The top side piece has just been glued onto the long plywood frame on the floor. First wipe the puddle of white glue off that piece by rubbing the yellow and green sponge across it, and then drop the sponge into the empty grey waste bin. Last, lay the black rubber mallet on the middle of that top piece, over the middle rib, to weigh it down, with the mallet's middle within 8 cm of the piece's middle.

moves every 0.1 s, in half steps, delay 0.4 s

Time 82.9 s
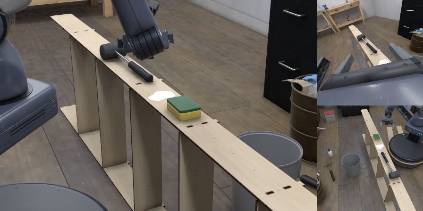C524 R490597574496527596600493506110e468500516

hold
R501502498497498497500
R503504497494496492500
R507506495486494485500
R510510495480490480500
R511514494479488476500
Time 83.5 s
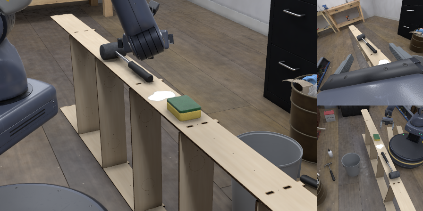C524 R490597574496527596600493506110e468500516

R512514492477486475500
R514514491477486475500
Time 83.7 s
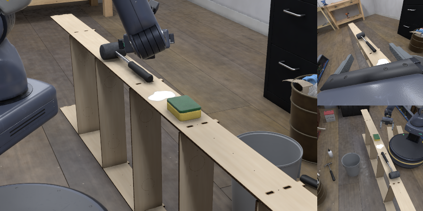C524 R490597574496531595599489508110e468500516

R515514489476486473500
R514514491477486475500
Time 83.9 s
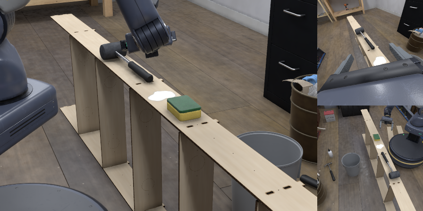C524 R491599573494539592597482513110e466498517

R515514492477484475500
R516516490476484473500
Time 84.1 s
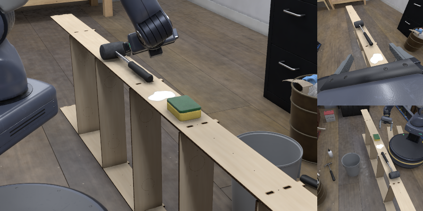C524 R493600572494548588594474521110e463496517

R515516489477484475500
R515514489477484475500
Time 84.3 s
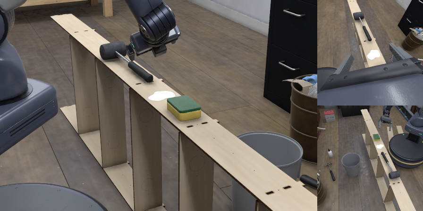C524 R494602571494554584591469526110e461494518

R518514489477484475500
R516514490477482475500
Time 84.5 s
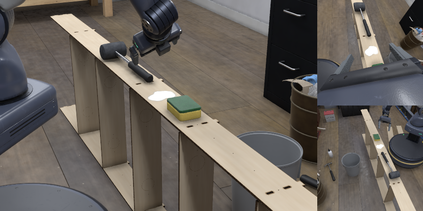C524 R496604570495564577585462537110e460493519

R516516490479482476500
R515516489480482474500
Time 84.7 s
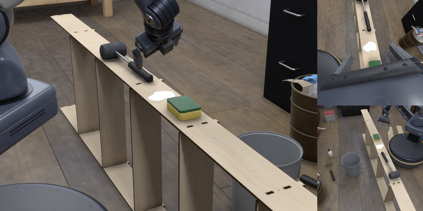C524 R498605569497571571579458545110e458492520

R515514489480482474500
R516514490477482475500
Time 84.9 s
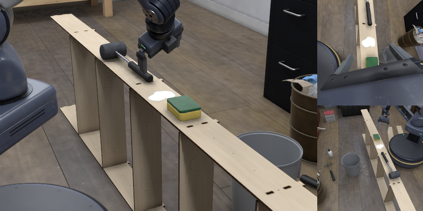C524 R500607568500577564571455554110e456491521

R516516490479480476500
R516516490479480476500
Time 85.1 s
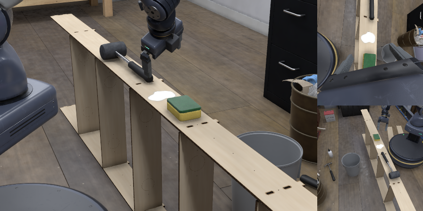C524 R502609567503582557563454562110e456491523

R516516490479480476500
R514516491479480476500
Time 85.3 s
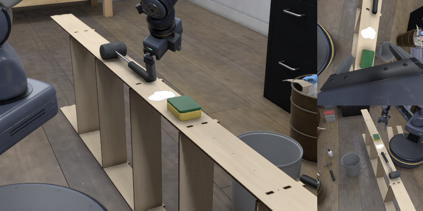C524 R503610566506585553556453568110e455490524

R514516491480478477500
R515516492481478476500
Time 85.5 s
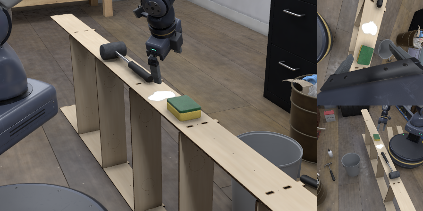C524 R505612564511589544544456578110e454490525

R515518492481478476500
R512518492480478477500
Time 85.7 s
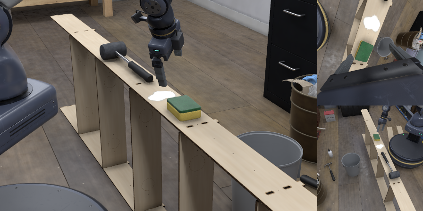C524 R507614564516591538534459585110e454490527

R512518492482478479500
R512518495483476477500
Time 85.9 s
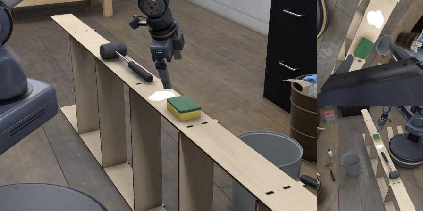C524 R509616563521592532523463590110e454491529

R511518494483474477500
R510518495483474477500
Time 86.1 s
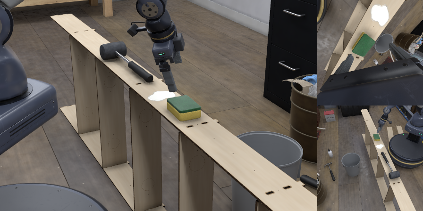C524 R511618562527592527512469594110e455491530

R508520497484474478500
R507520495486474480500
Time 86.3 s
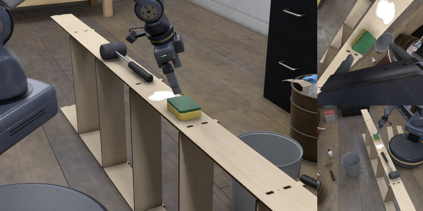C524 R512620561532592523501475597110e455492532

R505518497489474479500
R503514500492478482500
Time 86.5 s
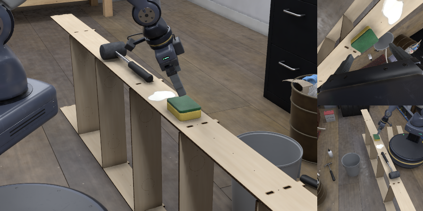C524 R513622560538590521490482598110e457494533

R500512500492484488500
R503506500495490493500
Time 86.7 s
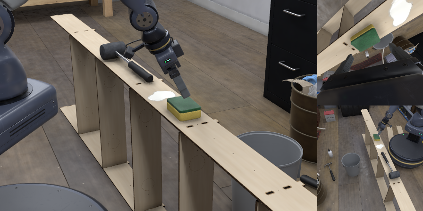C524 R514625560543588519479489597110e458495535

hold
hold
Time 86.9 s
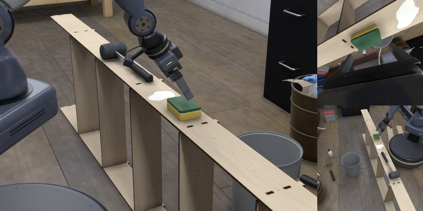C524 R515626560547586519471495595110e460497536

R500502500
R504516501
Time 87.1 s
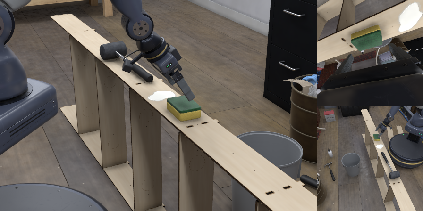C524 R515628560550584520464499593110e461498537

R509532502
R509542502501498498500
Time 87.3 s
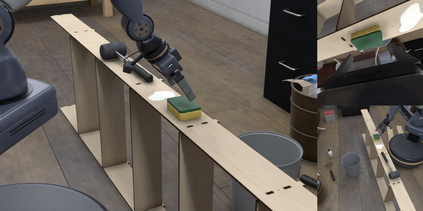C524 R515628560550584520463500593110e462499537

R506548500
R503544500
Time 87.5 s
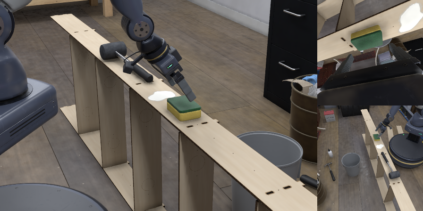C524 R515628560550584520463500593110e462499537

R500534500
R498518499
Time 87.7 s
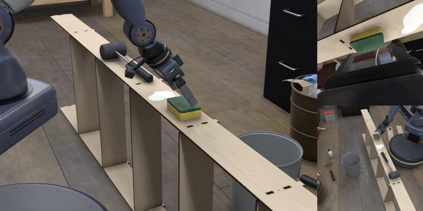C524 R516633560550584520463500593110e464502538

hold
hold
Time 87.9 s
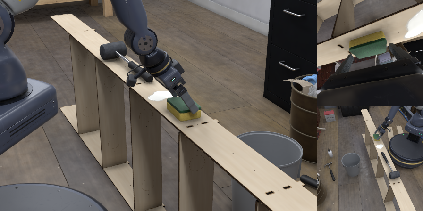C524 R517638560550584521462500592110e469506540

R500498500500500500472
hold
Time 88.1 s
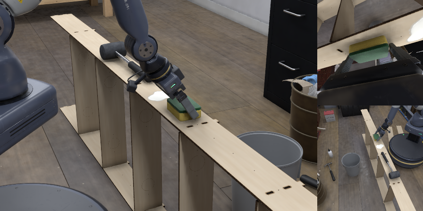C524 R517642561550584521462500592110e471510541

hold
hold
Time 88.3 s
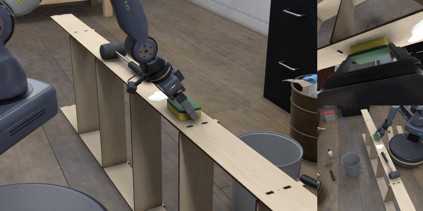C524 R517642560551584521462500592110e472511541

hold
R498500499500500500497
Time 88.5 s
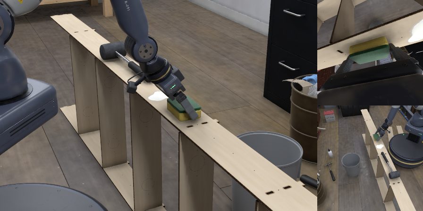C524 R517642560551584521462500592101e472511541

hold
hold
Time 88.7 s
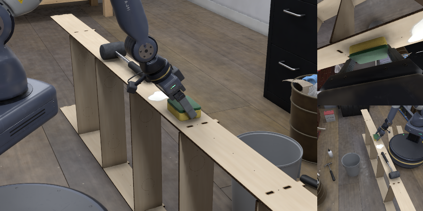C524 R517642560551584521462500592084e472511541

R500498500
R497486503
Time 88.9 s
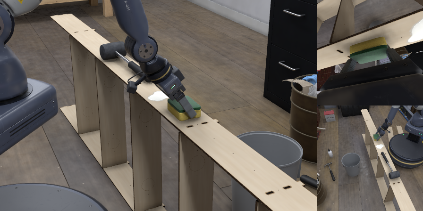C524 R517642560551584521462500592082e471511541

R496476507
R492476515
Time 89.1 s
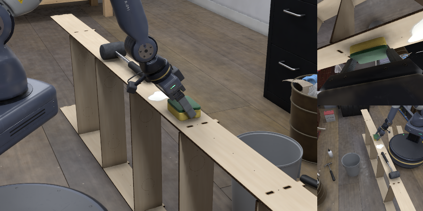C524 R517642560551584521462500592082e472511541

R490482518
R492490512
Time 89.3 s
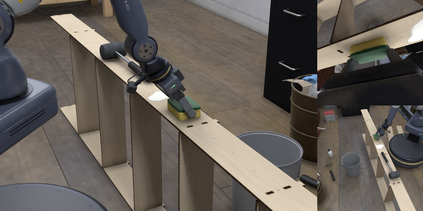C524 R517642560550584521462500592081e471510541

hold
R500498500
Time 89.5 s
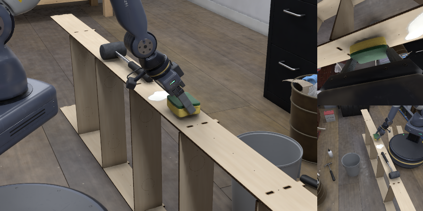C524 R517639562551584521462500593081e470508541

R500498500
hold
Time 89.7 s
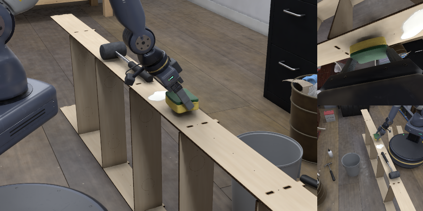C524 R516637564551584521462500592081e468507542

hold
R490500515500496500500
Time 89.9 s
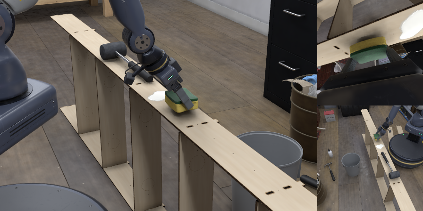C524 R515637564550584521462500592081e467506542

R476500530500492500500
R463500548498488499500
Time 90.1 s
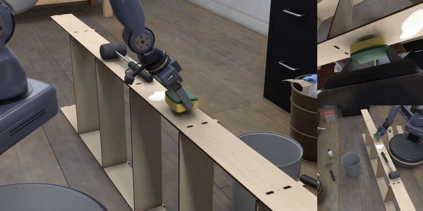C524 R515637564550584521462500592081e467506542

R454498561500484500500
R448500569500482500500
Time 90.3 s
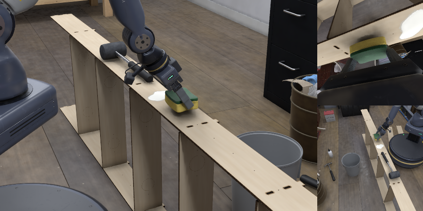C524 R515637564550584521462500592081e467506542

R446500570500482500500
R444500573500482500500
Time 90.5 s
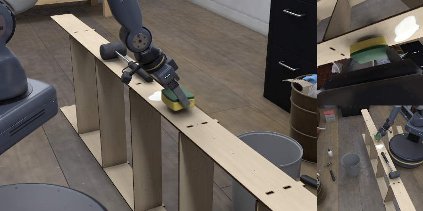C524 R512637568550584523458500591081e466506544

R448502571500484500500
R450508566500484500500
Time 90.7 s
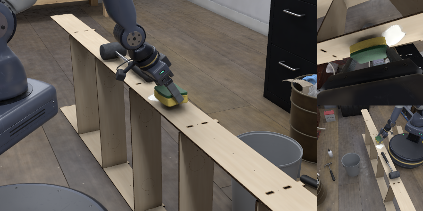C524 R507637576548584526453500588081e463506549

R457516555502488501500
R471524536502494501500
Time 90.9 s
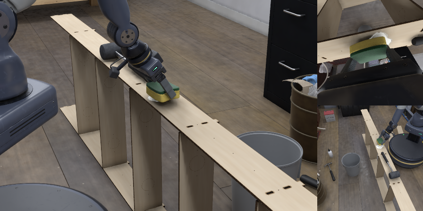C524 R501637584546584529447500585081e460506554

R489524512
R504516490
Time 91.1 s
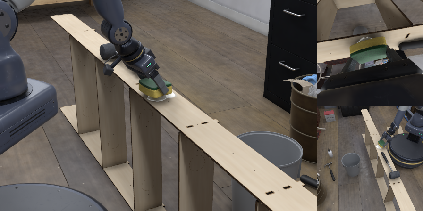C524 R496638592545584531442501581081e456507559

R512504474
R517502462
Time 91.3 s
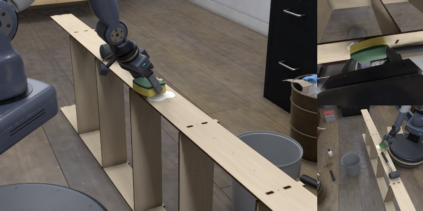C524 R491640598543584533439500579081e454508563

R521502458
R521502455
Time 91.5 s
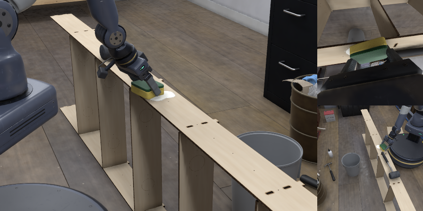C524 R491642598543584533439500579082e454511566

R521502455
R522502453
